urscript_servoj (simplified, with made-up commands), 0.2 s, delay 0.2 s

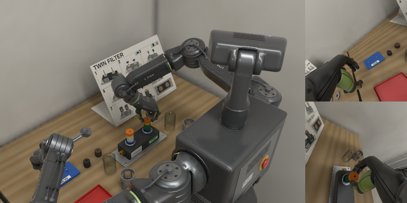R joints 97 13 -115 79 -77 106 2, 460 -132 948, 1 0 -100, -49 -87 0, 26, tips 15 25 124, 23 66 126, 6 66 125, -10 43 56, -22 42 51. L joints 84 79 -83 126 62 -67 51, 443 317 1023, 1 0 -100, -100 1 -1, 35, tips 15 -22 124, 24 -72 125, 7 -72 126, -10 -40 66, -21 -39 60. Torso joints 455. Base. Camera -261 610 1862, 53 -57 -62, -73 -69 1
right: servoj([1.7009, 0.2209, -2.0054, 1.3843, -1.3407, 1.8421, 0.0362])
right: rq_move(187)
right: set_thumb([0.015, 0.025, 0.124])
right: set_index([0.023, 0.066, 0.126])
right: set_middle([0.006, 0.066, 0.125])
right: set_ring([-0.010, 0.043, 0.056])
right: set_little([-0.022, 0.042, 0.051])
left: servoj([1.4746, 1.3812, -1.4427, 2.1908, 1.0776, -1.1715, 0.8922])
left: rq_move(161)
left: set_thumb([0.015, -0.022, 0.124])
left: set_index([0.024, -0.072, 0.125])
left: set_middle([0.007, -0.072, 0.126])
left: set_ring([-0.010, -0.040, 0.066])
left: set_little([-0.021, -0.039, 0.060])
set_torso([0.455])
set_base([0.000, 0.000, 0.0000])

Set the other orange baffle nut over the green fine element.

right: servoj([1.6301, 0.2945, -1.9383, 1.1432, -0.9770, 1.7895, 0.6429])
right: rq_move(226)
right: set_thumb([0.017, 0.035, 0.122])
right: set_index([0.022, 0.061, 0.124])
right: set_middle([0.007, 0.062, 0.124])
left: servoj([1.4781, 1.3831, -1.4402, 2.1917, 1.0832, -1.1742, 0.8893])
left: rq_move(160)
left: set_thumb([0.015, -0.021, 0.124])
left: set_little([-0.021, -0.039, 0.059])
set_torso([0.454])
